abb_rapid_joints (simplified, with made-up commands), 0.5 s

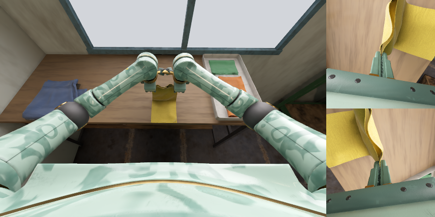R joints 51 16 -58 91 65 -110 1, 530 -70 920, 37 1 -93, 93 0 37, 3. L joints 51 13 -58 89 64 -111 0, 532 55 920, 37 -2 -93, -93 1 -37, 2. Torso joints 388. Base. Head 0 60. Camera 116 0 1408, 50 0 -87, 0 -100 0
T_ROB_R: MoveAbsJ [51.1,15.9,-58.5,90.8,65.1,-110.1,1.3], v10, fine, tool0;
T_ROB_R: g_MoveTo 2.5;
T_ROB_L: MoveAbsJ [50.9,12.8,-57.6,88.5,63.7,-110.5,0.3], v10, fine, tool0;
T_ROB_L: g_MoveTo 2.1;
Set_torso [388.3];
Set_base [0.0,0.0,0.0];
Set_head [0.1,60.0];

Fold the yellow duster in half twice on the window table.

T_ROB_R: MoveAbsJ [55.9,10.8,-56.5,74.5,69.6,-106.4,-8.3], v150, fine, tool0;
T_ROB_R: g_MoveTo 0.7;
T_ROB_L: MoveAbsJ [55.9,8.0,-55.8,72.4,67.7,-106.8,-8.9], v150, fine, tool0;
T_ROB_L: g_MoveTo 0.0;
